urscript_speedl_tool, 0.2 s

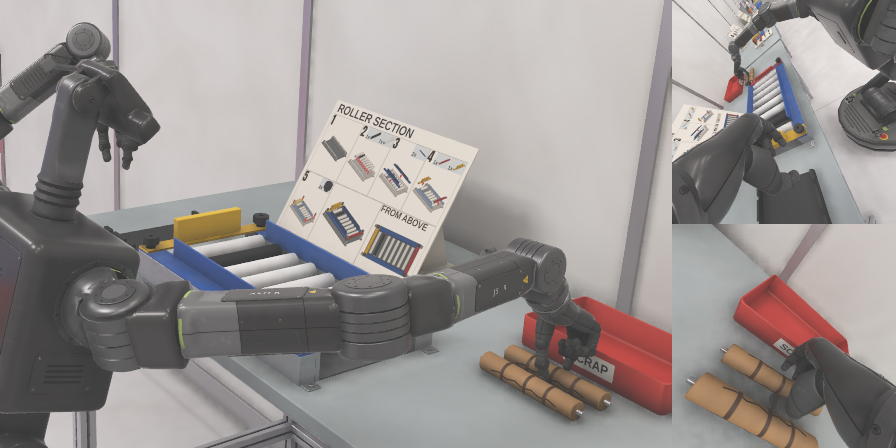R 387 746 1499, 0 100 -1, 78 0 62, 25, tips 15 19 124, 15 75 125, 6 43 74, -10 40 66, -21 39 59. L -375 580 1931, 0 100 1, -73 -1 68, 26, tips 15 -18 125, 15 -75 126, 6 -43 74, -10 -40 66, -21 -39 60. Base. Camera 1598, 2 33 94, 100 -6 0

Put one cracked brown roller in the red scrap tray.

speedl(in_tool([0.000, 0.000, 0.033, 0.01, 0.04, -0.04]), a=5) # right
rq_move(198) # right
set_thumb([0.000, 0.000, 0.000]) # right
set_index([0.000, 0.000, 0.000]) # right
set_middle([0.000, 0.000, 0.000]) # right
set_ring([0.000, 0.000, 0.000]) # right
set_little([0.000, 0.000, 0.000]) # right
speedl(in_tool([0.000, 0.000, 0.000, 0.00, 0.00, 0.00]), a=5) # left
rq_move(185) # left
set_thumb([0.000, 0.000, 0.000]) # left
set_index([0.000, 0.000, 0.000]) # left
set_middle([0.000, 0.000, 0.000]) # left
set_ring([0.000, 0.000, 0.000]) # left
set_little([0.000, 0.000, 0.000]) # left
set_base([0.000, 0.000, 0.00])
